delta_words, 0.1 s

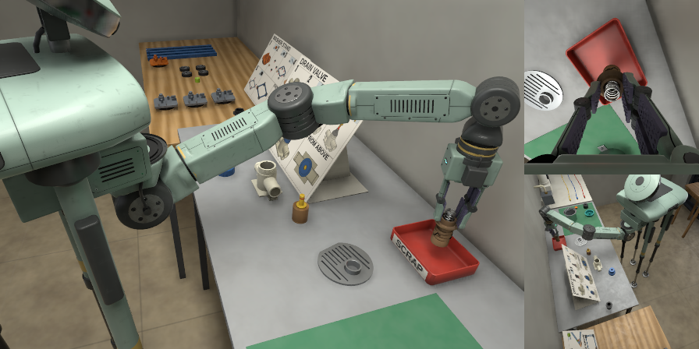R 396 481 573, 0 100 0, 97 0 -23, 30. Base. Camera 611, 1 56 83, 100 -2 0

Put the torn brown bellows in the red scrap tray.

R down 8 close 9 B500500500
